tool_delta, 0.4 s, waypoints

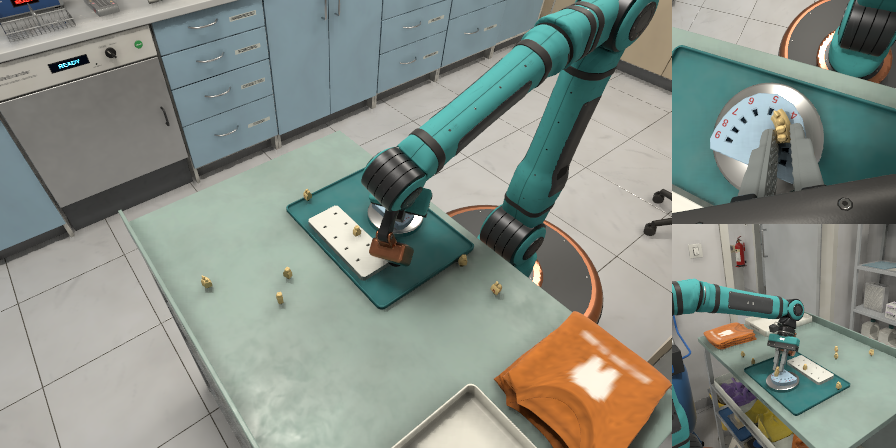R 141 676 690, 23 81 53, 93 -1 -38, 13. Camera 732, -1 72 69, 100 1 0

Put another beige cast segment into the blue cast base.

R497500503500500500487
